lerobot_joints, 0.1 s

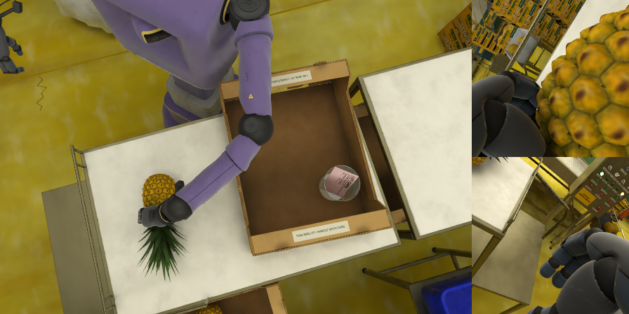R joints 123 71 -114 122 88 -57 25, 428 -283 233, 0 -1 -100, 88 48 0, 34, tips 17 15 106, 26 65 107, 7 65 107. L joints 88 37 -106 60 117 -38 -50, 630 269 65, 17 11 -98, -55 83 -1, 54, tips 17 5 106, 26 -65 107, 7 -65 107. Torso joints 590. Camera 530 497 1228, -16 -9 -98, -49 87 0
{"right_j1.pos": 123.2, "right_j2.pos": 71.1, "right_j3.pos": -113.6, "right_j4.pos": 122.1, "right_j5.pos": 87.8, "right_j6.pos": -56.9, "right_j7.pos": 24.7, "right_grip.pos": 41, "right_thumb_x.pos": 16.8, "right_thumb_y.pos": 15.2, "right_thumb_z.pos": 105.6, "right_index_x.pos": 26.3, "right_index_y.pos": 65.0, "right_index_z.pos": 106.8, "right_middle_x.pos": 7.2, "right_middle_y.pos": 65.0, "right_middle_z.pos": 106.8, "left_j1.pos": 87.6, "left_j2.pos": 37.1, "left_j3.pos": -106.0, "left_j4.pos": 60.2, "left_j5.pos": 116.6, "left_j6.pos": -37.8, "left_j7.pos": -49.5, "left_grip.pos": 66, "left_thumb_x.pos": 17.1, "left_thumb_y.pos": 5.2, "left_thumb_z.pos": 105.8, "left_index_x.pos": 26.3, "left_index_y.pos": -64.8, "left_index_z.pos": 107.1, "left_middle_x.pos": 7.2, "left_middle_y.pos": -64.8, "left_middle_z.pos": 107.1, "t1.pos": 589.7}

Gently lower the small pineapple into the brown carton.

{"right_j1.pos": 123.2, "right_j2.pos": 71.1, "right_j3.pos": -113.6, "right_j4.pos": 122.2, "right_j5.pos": 87.8, "right_j6.pos": -56.9, "right_j7.pos": 24.7, "right_grip.pos": 42, "right_thumb_x.pos": 16.9, "right_thumb_y.pos": 15.3, "right_thumb_z.pos": 105.7, "right_index_x.pos": 26.3, "right_index_y.pos": 65.5, "right_index_z.pos": 106.7, "right_middle_x.pos": 7.2, "right_middle_y.pos": 64.5, "right_middle_z.pos": 106.7, "left_j1.pos": 88.4, "left_j2.pos": 37.7, "left_j3.pos": -107.3, "left_j4.pos": 62.3, "left_j5.pos": 114.7, "left_j6.pos": -36.3, "left_j7.pos": -48.2, "left_grip.pos": 48, "left_thumb_x.pos": 17.2, "left_thumb_y.pos": -28.8, "left_thumb_z.pos": 107.3, "left_index_x.pos": 26.3, "left_index_y.pos": -37.4, "left_index_z.pos": 95.5, "left_middle_x.pos": 7.2, "left_middle_y.pos": -47.4, "left_middle_z.pos": 101.5, "t1.pos": 589.6}
